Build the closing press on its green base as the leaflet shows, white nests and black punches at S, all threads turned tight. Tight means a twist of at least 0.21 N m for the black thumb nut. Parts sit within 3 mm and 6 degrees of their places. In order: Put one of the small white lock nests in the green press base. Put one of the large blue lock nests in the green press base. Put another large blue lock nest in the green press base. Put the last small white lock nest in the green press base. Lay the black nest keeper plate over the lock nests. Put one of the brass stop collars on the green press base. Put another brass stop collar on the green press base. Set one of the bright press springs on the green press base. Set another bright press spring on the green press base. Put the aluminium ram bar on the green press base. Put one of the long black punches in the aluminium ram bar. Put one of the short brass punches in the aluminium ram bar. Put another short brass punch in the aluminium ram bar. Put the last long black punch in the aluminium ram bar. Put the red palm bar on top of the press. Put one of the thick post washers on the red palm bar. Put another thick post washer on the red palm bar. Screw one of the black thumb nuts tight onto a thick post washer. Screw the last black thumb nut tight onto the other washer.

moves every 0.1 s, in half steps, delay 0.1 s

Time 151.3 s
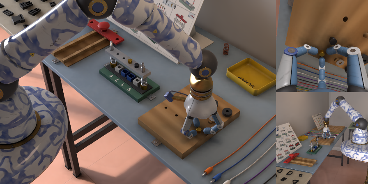C542 R534739472500600500575500566026t500480632i518511633m482510632e473623467

Rt500505500i496497500m504498500
R500500500
Rt500504500i496498500m504498500
Rt500503500i496498500m504498500
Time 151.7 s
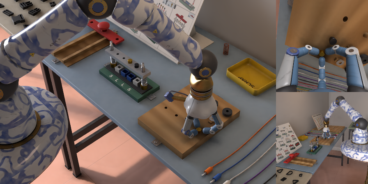C542 R534739472500600500575500566018t500484632i515509633m484509632e473623467

Rt500503500m504498500
Rt500502498i495497496m505497497
Rt500506495i490494492m509495493
Ri490494491m509495492
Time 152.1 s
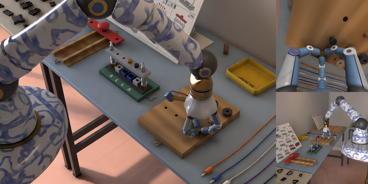C542 R534740472500600500575500566011t500486632i512507632m488507632e473623467

Rt500507496i490494494m509495494
hold
hold
R500482500i490494493
